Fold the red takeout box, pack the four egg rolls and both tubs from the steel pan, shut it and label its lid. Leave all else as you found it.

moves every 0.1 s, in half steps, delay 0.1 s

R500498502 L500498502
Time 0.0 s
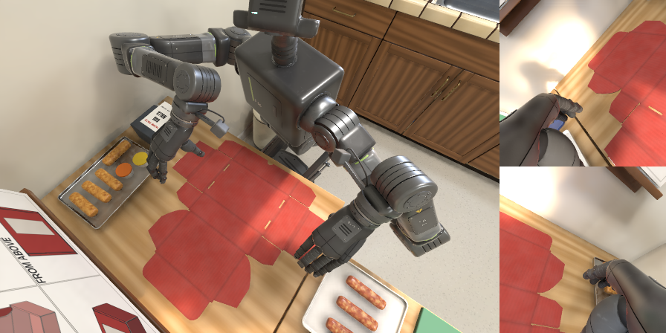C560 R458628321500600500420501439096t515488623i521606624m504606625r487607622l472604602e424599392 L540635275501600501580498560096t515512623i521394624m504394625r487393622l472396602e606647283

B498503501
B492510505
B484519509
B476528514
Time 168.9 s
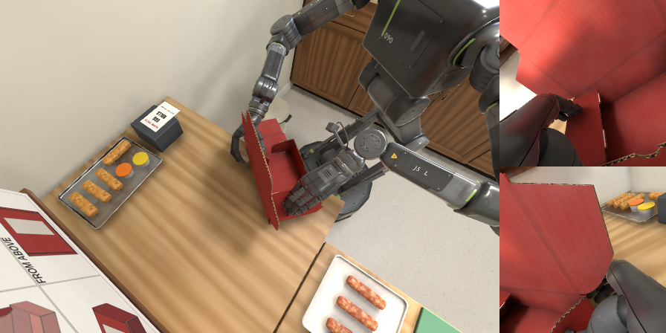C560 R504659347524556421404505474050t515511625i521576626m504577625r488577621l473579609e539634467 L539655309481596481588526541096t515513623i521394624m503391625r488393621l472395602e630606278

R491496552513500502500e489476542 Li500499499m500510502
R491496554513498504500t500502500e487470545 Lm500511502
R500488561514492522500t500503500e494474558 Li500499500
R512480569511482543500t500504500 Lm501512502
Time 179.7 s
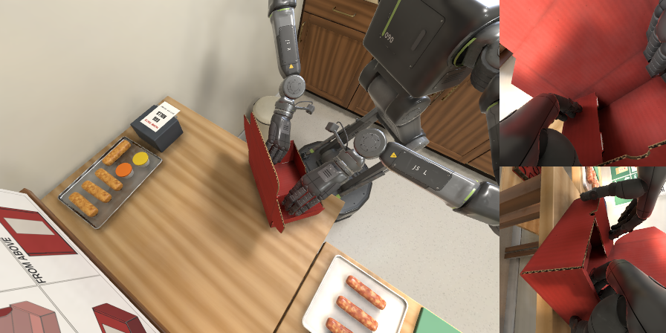C560 R515662348445582481520491403028t515528623i521572625m504570625r488568621l473571610e525576441 L539655309481596480587526541096t515512623i521394624m504394625r488393621l472395602e630606278

Rt501501500
Rt501500500i501500500
Rt501499500
Rm500501500
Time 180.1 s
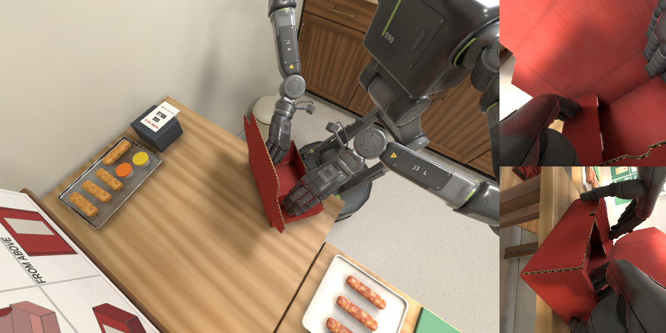C560 R515661348445581481520491403032t515526624i521574625m504571625r488568621l473570610e525576441 L539655309481596480587526541096t515512623i521394624m504394625r488393621l472395602e630606278

Rt501499500
Rt501500500
Rt501502500i499500500
Rt501503500i499499500 Lm500506501
Rt501504500m500499500
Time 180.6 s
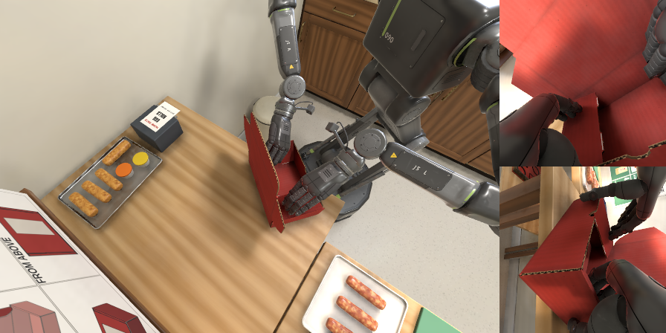C560 R515662347445582481520491403033t515525624i521574625m504572625r488568621l473570610e525576441 L539655309481596480587526541096t515512623i521394624m504394625r488393621l472395602e630606278

hold
Rt501502500l500499500
Rt501501500
Rt501500500 Lm501506502
Ri501499500
hold
Rt500499500
R496502503502500502500t500508498i500496499m500499500
R495502505505500503500t501519494i500491498m500496499
R491502506505498505500t502528490i500484496m500493498e500500500
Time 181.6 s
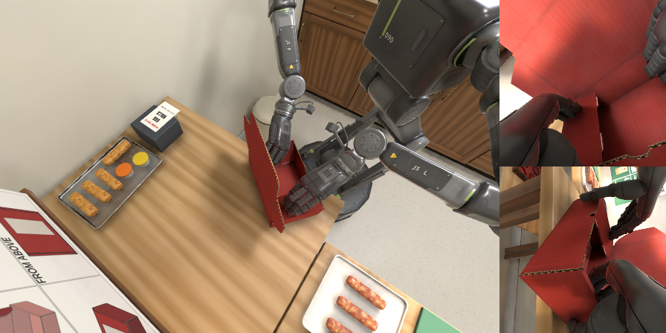C560 R515662348445581481521491403032t516525624i521574625m504571625r488568621l473569610e526576441 L539655309481596480587526541096t515512623i521394624m504393625r488393621l472395602e630606278

R491500506505498505500t502519494i500488498m500495499e498506502
R493500505505498505500t501512496m500496499e499502504 Lm501507502
R493500505505498507500t501513497i499488498m500494499r499498500l500498500e500500500
R493500507t501513496i499487497m500493498r499497500 Lm501507503
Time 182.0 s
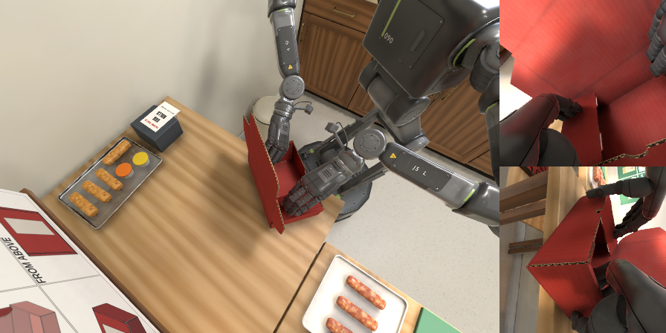C560 R514662349442580483523496403020t516534622i521570625m504569624r488568621l473569610e525576441 L539656309481596480587526541096t515512623i521394624m504393625r488393621l472395602e630606278

Rt501516495i499486497m500492498
R497500505502502502500t501519493i500485496
Rt502521491i500483495m501491497 Lm500508502
hold
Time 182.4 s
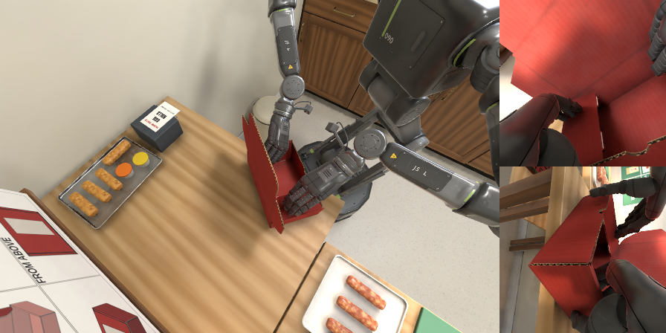C560 R514662349441579484523498403019t516535623i521570625m504567625r487565621l472568610e525576441 L539655309481596480587526541096t515512623i521394624m505392626r488393621l472395602e630606278

R497500505500500500500t502523491i499481495m501489497r501498500l500497500 Lm499509501
hold
Rt501523490
Rr500496499
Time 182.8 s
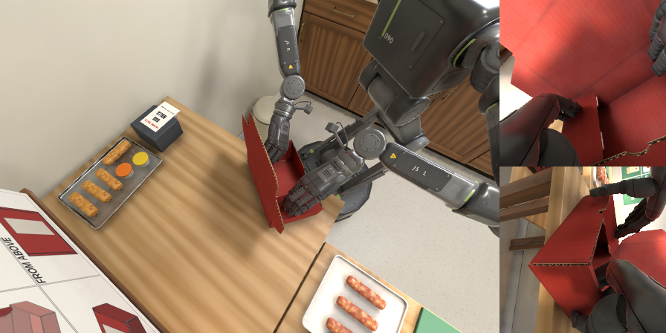C560 R514662349441579484523498403018t516535623i521569625m504567625r488564621l472565610e525576441 L539656309481596481588526541096t515512623i521394624m505392625r488393621l472395602e630606278

Lm499509502
Lm499510502
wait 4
Lm499511501
hold
hold
Lm499511502
hold
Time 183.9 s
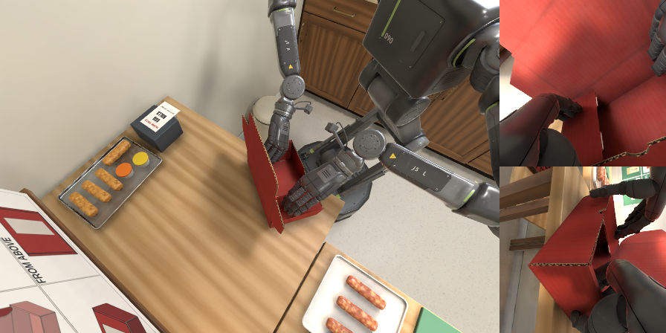C560 R514662349441579484523498403018t516535623i521569625m504566625r487564621l472565610e525576441 L539656309481596481588525541096t515512623i521394624m504393625r488393621l472395602e630606278

hold
hold
Lm499512503
hold
hold
Rt501522490m500489495r500496499
Lm499512502
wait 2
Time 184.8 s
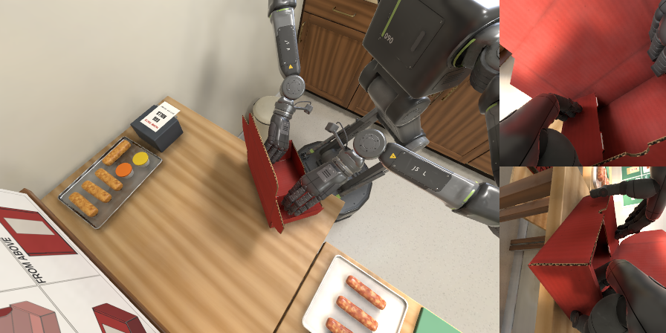C560 R514662349441579484523498403017t516535623i521568625m504566625r487563621l472565610e525576441 L539655309481596481588526541096t515512623i521394624m504393625r488393621l472395602e630606278

hold
Lm499513502
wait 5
Rt500522491r501496499
hold
hold
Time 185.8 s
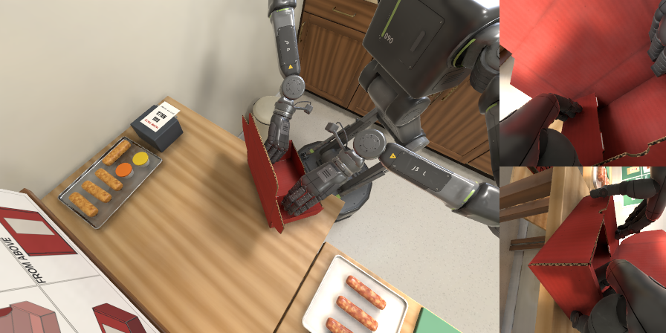C560 R514662349441579484523498403017t516535623i521568625m504566624r488563621l472565610e525575441 L538655309481596481588526541096t515512623i521394624m504393625r488393621l472395602e630606278

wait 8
Lm499513501
hold
R497502505498500500500
R495500505491500497500 Lm499513502
R495500505487500496500e487544543
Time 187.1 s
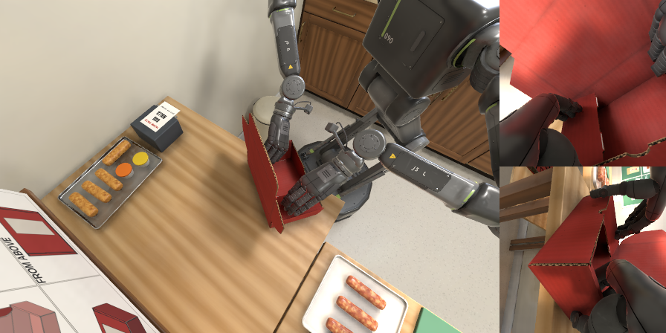C560 R514662349441579483523497403017t516535623i521568625m504566624r488563621l472565610e525576441 L538656309481596481588526541096t515512623i521394624m504393625r488393621l472395602e630606278

R493500505485500496500t501523491i499482494m500489496r500496498l500498500
R493498505483500497500
R495498505483500495500 Lm499513502
R495496505487502496500
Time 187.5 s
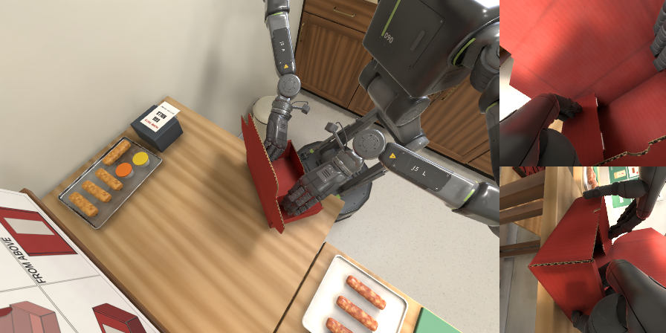C560 R513662349443578474524486404011t515537622i520562624m504563624r487563621l472564610e523587452 L538656309481596481588525541096t515512623i521394624m504394625r488393621l472395602e630606278

R496496503i500488496m501491496r501495498l500496499
hold
R498496502496500501500
R498496502 Lm499513503
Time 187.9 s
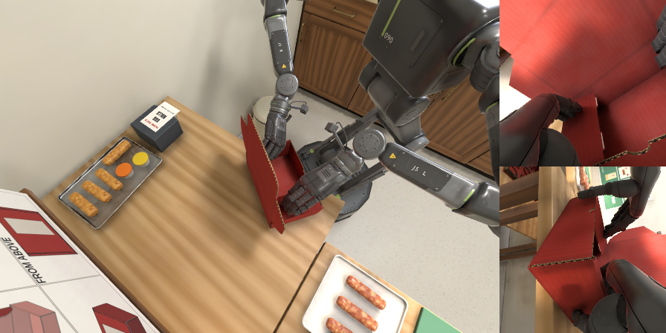C560 R512662349444578472523482404009t515537622i521560624m504562624r488563621l472564610e523589453 L538655309481596481588525541096t515512623i521394624m504394625r488393621l472395602e630606278

hold
R498496502498502498500 Lm500513503
hold
Ri500491497
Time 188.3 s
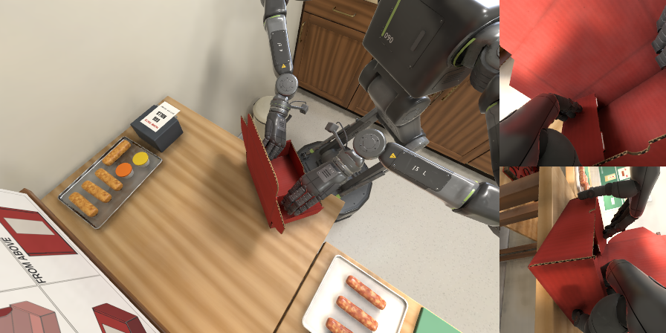C560 R512662350445578471524482405009t515537622i521560624m504562624r488563621l472564610e523589454 L538655309481596481588526541096t515512623i521394624m504394626r488393621l472395602e630606278

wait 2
Rt503522492i499490496m500491496 Lm499512501
hold
Rm500491497
Rl500495499
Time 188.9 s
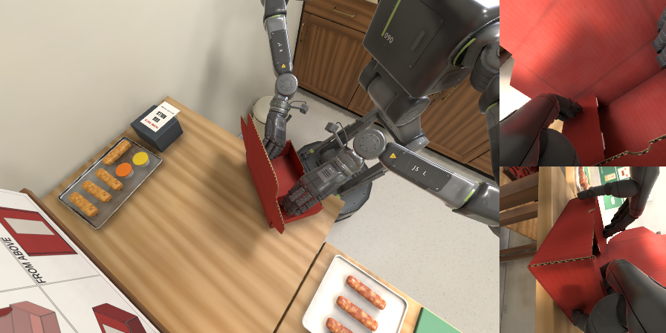C560 R512662350445578471524482405007t515538623i521559624m504561624r488563621l472565610e523589454 L538655309481596481588526541096t515512623i521394624m504394625r488393621l472395602e630606278

Rl500494499 Lm500511502
Ri500492497
hold
Ri500493497
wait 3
Ri499493498
Rr500495498
Ri499494498
hold
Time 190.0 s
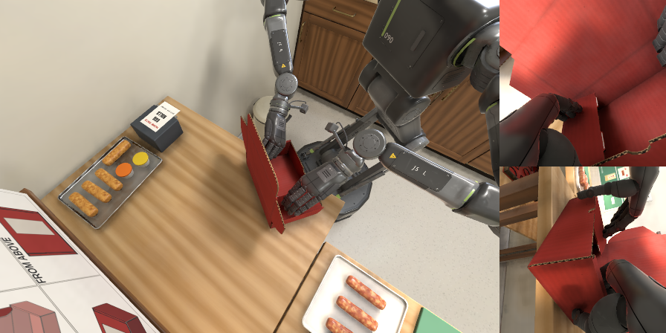C560 R512662350445578471524482405006t515538623i520558624m504560624r487563621l472565610e523589454 L538655309481596480588526541096t515512623i521394624m504394625r488393621l472395602e630606278

hold
hold
hold
Rt503520492 Lm499511501
hold
hold
Ri500494498
hold
Rm501492496 Lm500510502
hold
hold
hold
Rt503520492i500495498 Lm500511503
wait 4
Rl499493498
Rt504520492
hold
Rl500494499
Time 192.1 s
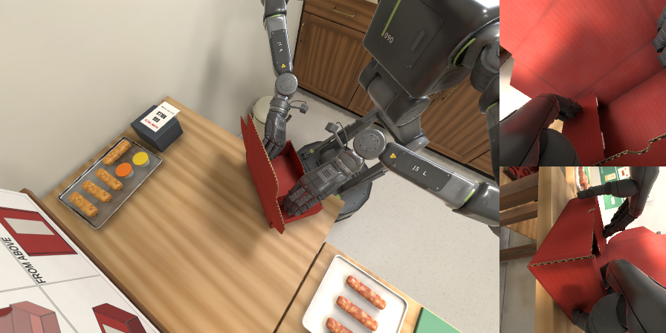C560 R512662350445578471524482405006t516538623i521558624m505560624r487563620l472565609e523589453 L539655309481596480588526541096t515512623i521394624m504394626r488393621l472395602e630606278

R500498498503500504500t503521492i499490497m500492497 Lm499510501
R500500498511500506500
R499502496517500507500i499490496e505468461
R499504496520500509500t503522491l500495499
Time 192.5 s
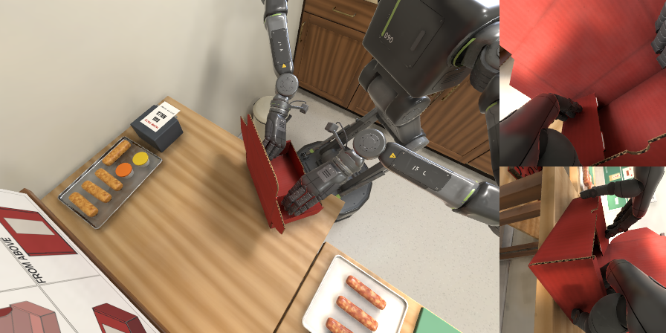C560 R512662349443578476525488404005t516538623i521557624m505559624r487561620l472563609e523583448 L538656309481596480588525541096t515512623i521394624m504393625r488393621l472395602e630606278

R499504496517500507500e507480468 Lm500511502
R498506498515500505500t503524491i500489496r500498500
R500506500515500504500t503524490m500493497r500499500
R500508500515500504500e509480472
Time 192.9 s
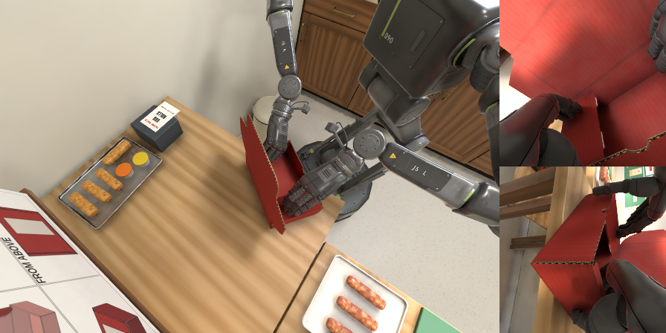C560 R512662349439578485526502403004t516538624i520557624m504558623r488559619l472559608e525577441 L539656309481596481588525541096t515512623i521394624m504393625r488393621l472395602e630606278

R500508498511500502500e505498483
R500508500i499487494m500492496r500500501e502506489
Lm500512502
hold
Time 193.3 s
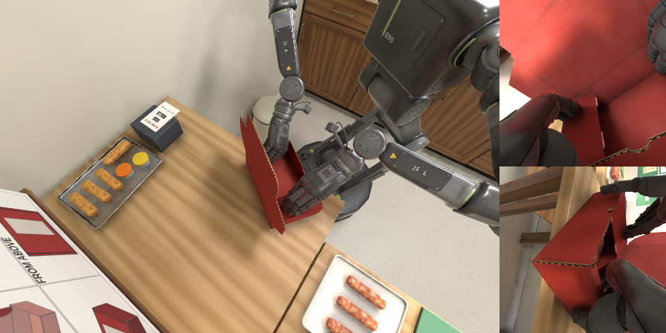C560 R512662349437577490525508404004t516538624i520557624m504557623r488559620l472558608e526576439 L539656309481596481588525541096t515512623i521394624m504393625r488393621l472395602e630606278

hold
Rt502524489m501493497r500499500
hold
hold
hold
Rr500498500 Lm500513502
hold
hold
Rm500494498r500497499
hold
hold
hold
hold
hold
Lm500513502
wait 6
Rt500514495i500493497m500497499r500498499 Lm500514502
Rt500501500i500499500m500499500r500499500
Rt500499500i500501500m500501500r500501500l500501500
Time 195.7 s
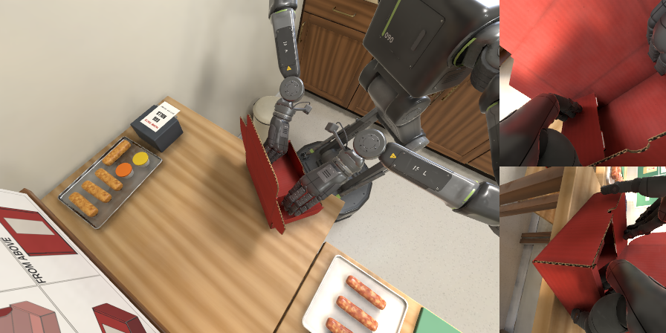C560 R512662349437577490525508404004t516538624i520557623m504557624r487557621l472558608e526576439 L539656309481596481588525541096t515512623i521394624m504393625r488393621l472395602e630606278

Rt500499500i500502500m500502500r500502500l500502500
Rt500499499i500502500m500503500r500503500l500503500
Rt500498499i500503500m500503500r500504500l500503500
Rt501497499i500504500m500504500r500504500l500504500
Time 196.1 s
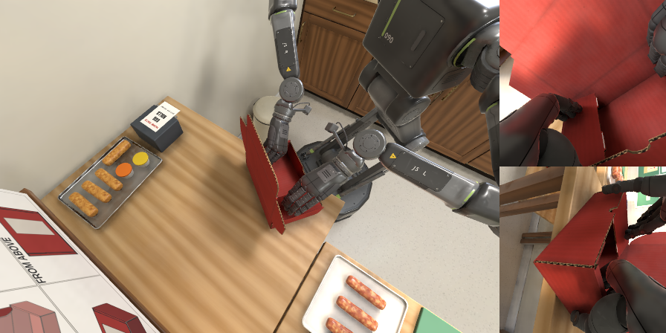C560 R512663349438577490525508404009t515535624i520559623m504559624r487559621l473560608e526577439 L538656309481596481588525541096t515512623i521394624m504394625r488393621l472395602e630606278

R500500502i500503500m500501500
R500498502497498505500t500496501i500503501m500502501r500503500l500504500 Lm500512502
R496494501486498511500t499496501i501502501r500502501l500503501e486552539
R492492501478498516500i501501501m500502501r500502501 Lm499512502
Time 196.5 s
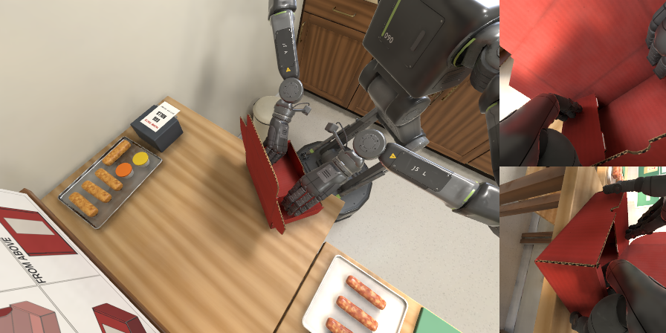C560 R512663349437577489526508404016t516532623i520563624m504562624r487563621l473564608e526577440 L538655309481596481588526541096t515512623i521394624m504394625r488393621l472395602e630606278

R486492502480498516500i501500501
R486494498486498515500i501500501l500501500 Lm499512502
R485498495492500512500m500501500
R487500496495500509500 Lm500511502
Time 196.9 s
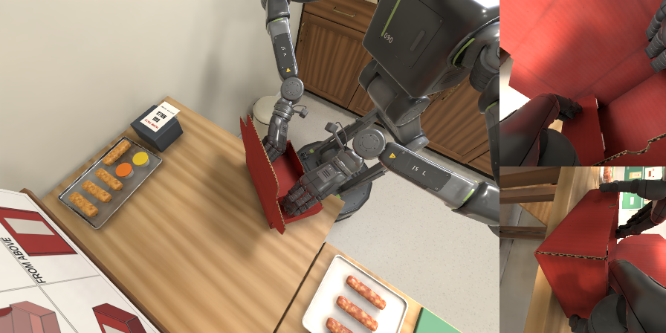C560 R509662348429568479527498404020t515529624i521564625m504564625r487565622l473567609e524589448 L538656309481596481588525541096t515512623i521394624m503394625r488393621l472395602e630606278

hold
Lm500511502
hold
hold
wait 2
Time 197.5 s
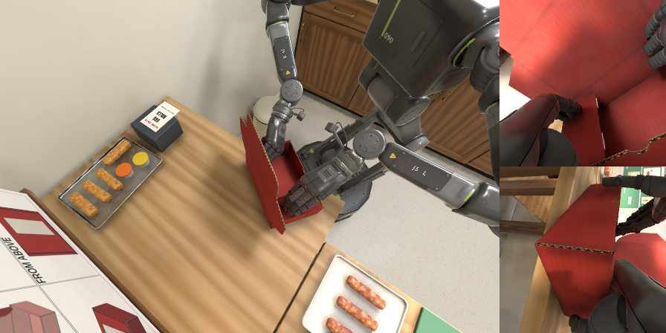C560 R508662348427564478527497404020t515529624i521564625m504565625r487565622l473568609e524592449 L538656309481596481588525541096t515512623i521394624m504394625r488393621l472395602e630606278

R500500502
Lm500510502
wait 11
Lm500510502
hold
hold
hold
hold
Lm500509501
hold
hold
hold
Lm500509502
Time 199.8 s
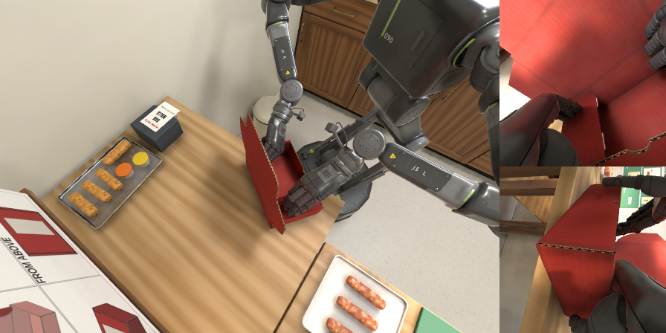C560 R508662348427564478527497404020t515529624i521564625m504565625r487565622l473568609e524592449 L539656309481596481588525541096t515512623i521394624m504394625r488393621l472395602e630606278

Ri500499500r501499500
Rt500504500i500495500m500496500r501495500l500495500
Rr500495500
Rt500504500i500495500m500496500r500495500l500495500
Rt500504500i500494500m500496500r500495500l500495500
Rt500504500i500494500m500496500r500495500l500495500
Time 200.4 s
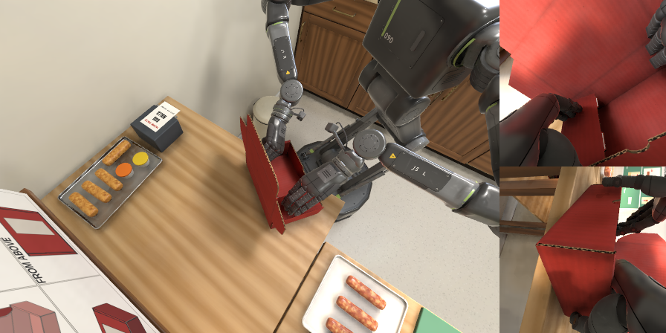C560 R508662348427564478527497404012t515533624i521559626m504561625r487560622l473562609e524592449 L539656309481596481588525541096t515512623i521394624m504394625r488393621l472395602e630606278

Rt500504500i500499499m500496500r500500499l500495500
Rt500499500m500495500r500501499l500495500
Rt500501500i499497499m501500500r500499499l500494500
Rt501514495i499489497m501497498r500499500l500499500 Lm500509503
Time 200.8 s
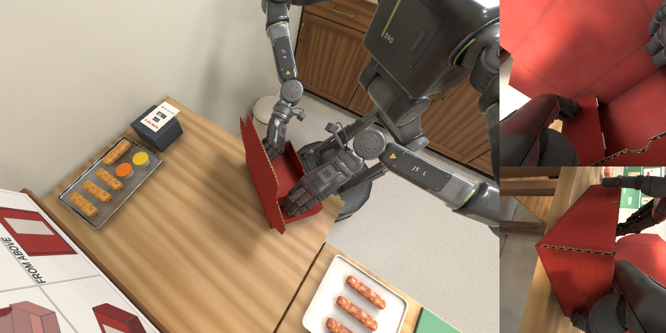C560 R508662347427564478527497404008t515534625i521557625m504557626r487559621l472557610e524592448 L539656309481596481588525541096t515512623i521394624m504394625r488393621l472395602e630606278

Rt503526490i499484495m501494497r500498499l501498499
Rt504532485i499482493m500492496r501497499l501497499 L502510502
Rl501497499
Ri498481492m500491496
Rr500497499l501497499 Lm499509501
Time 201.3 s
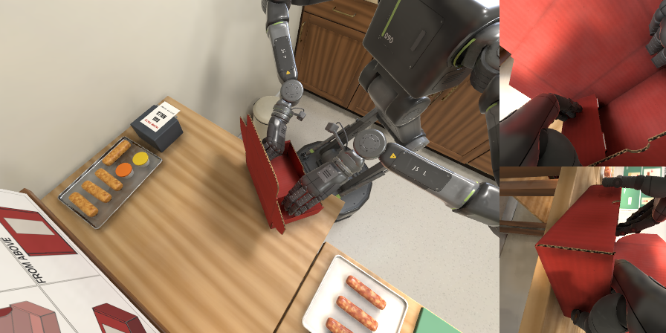C560 R508662347427564478527498404004t516537624i523555626m504557625r488558621l472556610e524592448 L539656309481596481588525541096t515512623i521394624m504394626r488393621l472395602e630606278

hold
hold
hold
Ri492481491m500493497l501498499
hold
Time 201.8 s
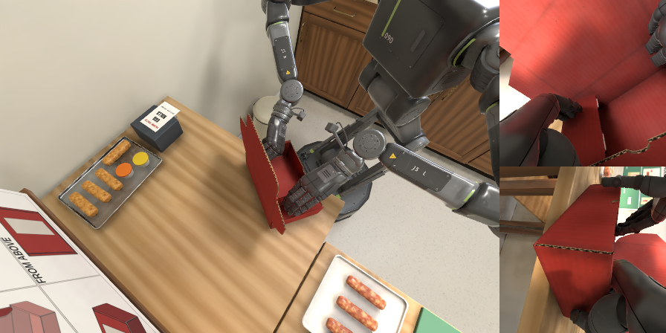C560 R508662347427564477527497404004t517537624i527554626m504556625r488557621l473556609e524592449 L539656309481596481588525541096t515512623i521394624m504394625r488393621l472395602e630606278

hold
Lm500508501
Rm501492496l503498499
hold
R498500502498502502500
R498504502497502507500 Lm499508502
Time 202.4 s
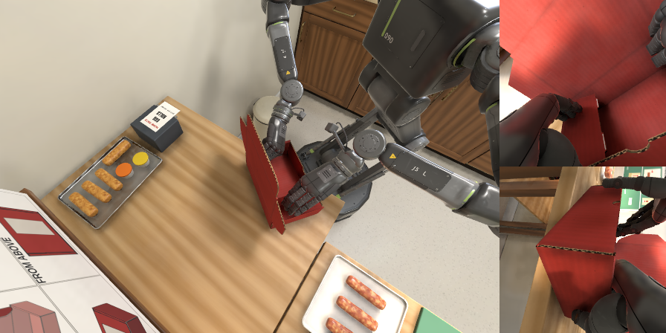C560 R508662347427564478528498404004t515537624i520555626m503557625r488558621l472557609e524592449 L539656309481596481588525541096t515512623i521394624m504394625r488393621l472395602e630606278

R496506503495502509500
R497510505496500511500
R497514505496500511500
R497516505497500509500l502499499
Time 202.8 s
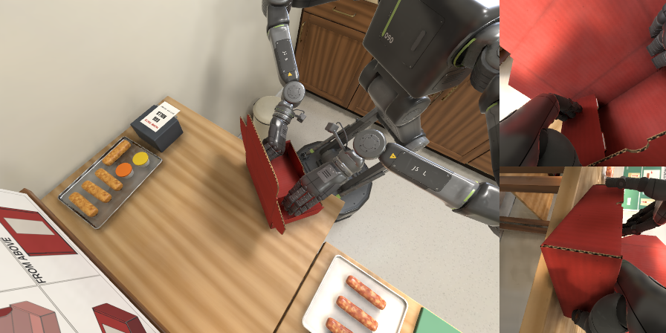C560 R508662347424560477527497404004t514537624i520555626m503556625r488558621l473557609e524595449 L539656309481596481588525541096t515512623i521394624m504393625r488393621l472395602e630606278

R497518505498500511500
R497522505496500513500i500481491l499500500
R497524505
Lm500510502
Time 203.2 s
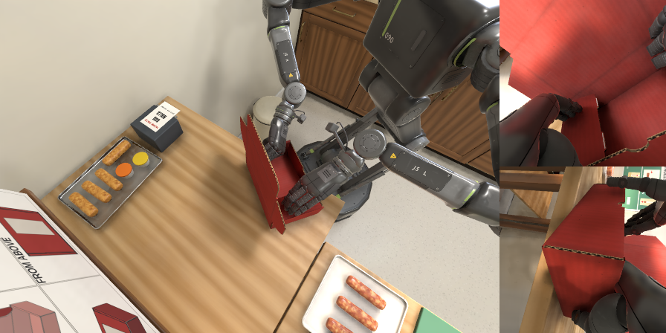C560 R508662347423559477527497404004t515537624i519555626m503556625r488558621l473557609e524596449 L539656309481596481588525541096t515512623i521394624m504393625r488393621l472395602e630606278

R495522505498498513500
hold
Rt505531485i503482492l501498500
hold
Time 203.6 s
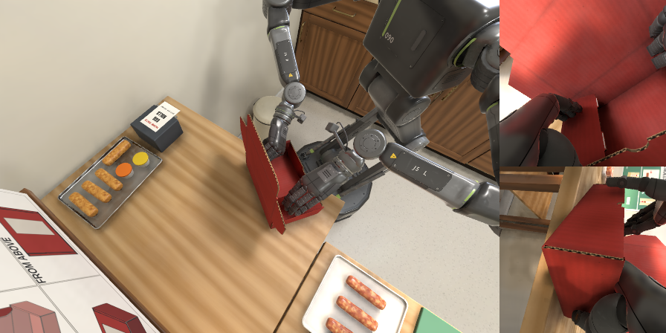C560 R508662347423560477527497404004t514537624i517555625m503556625r488558621l472557609e524596449 L539656309481596481588525541096t515512623i521394624m504393625r488393621l472395602e630606278

hold
Lm499511501
hold
hold
Lm499511502
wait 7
Lm500511502
hold
hold
hold
hold
Lm499511502
hold
Rt502518493i502489496m501496498r500498499
Rt500502500i500499500m500499500r500499500l500499500
Rt500499500i499501500m500501500r500501500l500501500
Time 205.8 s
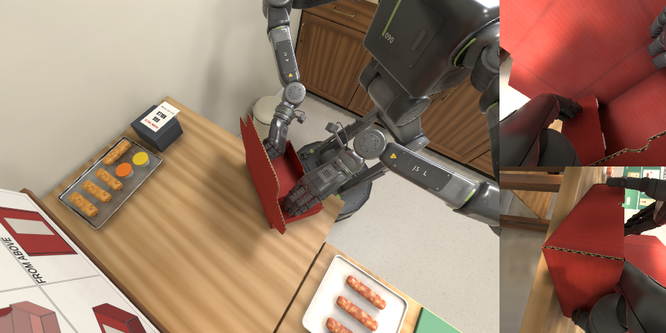C560 R508662347423559477527497404005t514536624i518555626m504557625r488558621l473557609e524596449 L539656309481596481588525541096t515512623i521394624m504393625r488393621l472395602e630606278

Rt500499500i499502500m500502500r500502500l500502500 Lm500512502
Rt500499499i499502499m500502499r500503500
R497522507t500498500i500502500m500503500r500503500l500504500
Rt501493500i500510500m500508500r500508500l499510500
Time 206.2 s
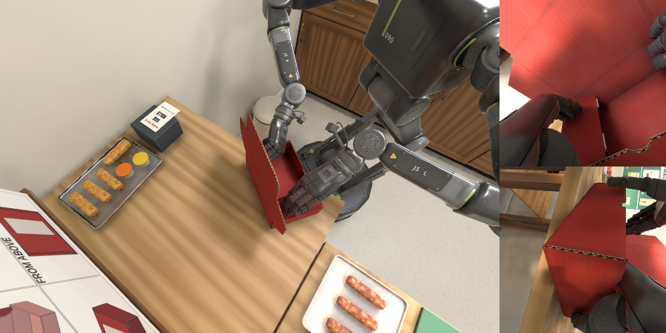C560 R508662347422559476527497404009t514534624i517557625m504559625r487560621l473559610e524596449 L539656309481596481588525541096t515512623i521394624m504394625r488393621l472395602e630606278

Rt501489500i502512500m500510500r500510500l500510500
Rt501492500i503510500m500508500r500508500l501508500
Rl500505500 Lm499511501
Ri502501500
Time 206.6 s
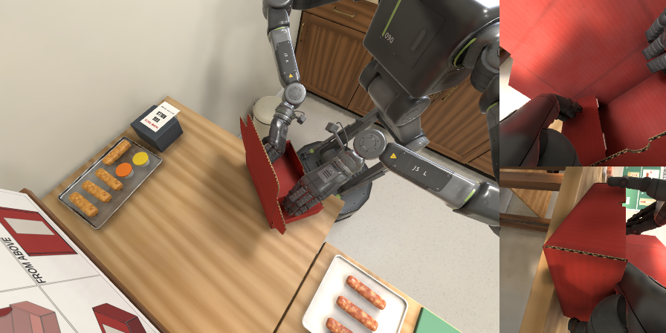C560 R508662347422559476527496404029t515525624i519569625m504568625r487570621l473569610e524596449 L539656309481596481588525541096t515512623i521394624m504394625r488393621l472395602e630606278

hold
R497520507499498508500
R499514506501498504500 Lm499510502
R499506504502500498500
R499498504503500495500
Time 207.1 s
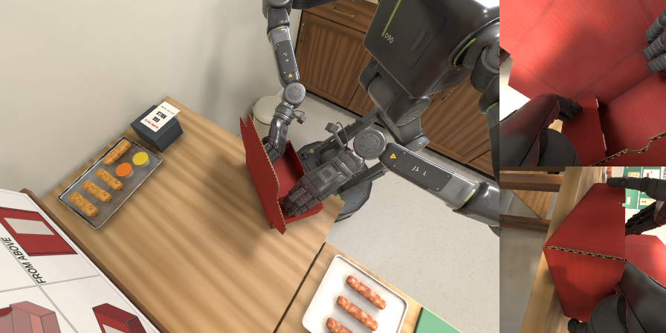C560 R508663347424560477527497404030t515524624i521569625m504569625r487570621l472571610e524595449 L539656309481596481588525541096t515512623i521394624m504394625r488393621l472395602e630606278

R501490504503498491500
R505488503503498483500 Lm500509502
R507486503506498477500
R509490503508500476500
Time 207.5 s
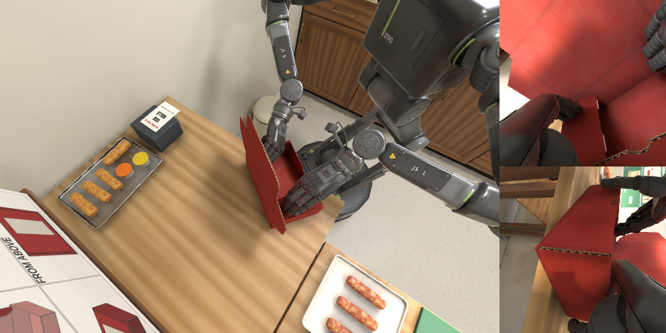C560 R509662348430568479526498404030t515524624i521569625m504569625r487570621l472572610e523590449 L538656309481596481588525541096t515512623i521394624m503395625r488393621l472395602e630606278

R509492503506500479500e501468494 Lm500508501
hold
hold
hold
